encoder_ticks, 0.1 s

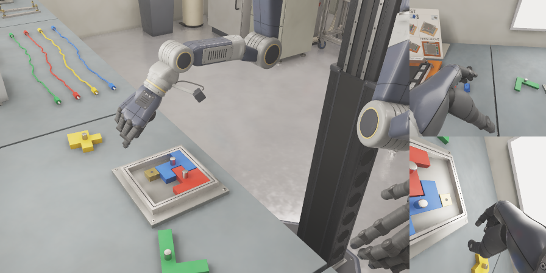R joints -5 6 1 90 0 -52 -38, 528 -184 83, 24 -35 -90, 83 55 1, 19, tips 15 23 124, 15 72 126, 7 43 74, -10 40 66, -21 39 59. L joints 35 25 28 99 38 -108 -13, 409 409 246, 16 -57 -81, -94 -34 5, 96, tips 15 12 123, 21 -106 124, 4 -106 125, -13 -107 122, -28 -104 102. Torso joints 754. Base. Camera 828 600 644, -46 -69 -56, -84 55 1
1987,2120,2061,3071,2048,1459,1619,19,15,23,124,15,72,126,7,43,74,-10,40,66,-21,39,59,2450,2327,2370,3173,2479,815,1904,96,15,12,123,21,-106,124,4,-106,125,-13,-107,122,-28,-104,102,754,0,0,2048

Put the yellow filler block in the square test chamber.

2030,2159,2090,3023,2052,1479,1574,19,15,23,124,15,71,125,7,43,74,-10,40,66,-21,39,60,2450,2327,2370,3173,2479,815,1904,96,15,12,123,21,-106,124,4,-106,125,-13,-107,122,-28,-104,102,754,0,0,2048
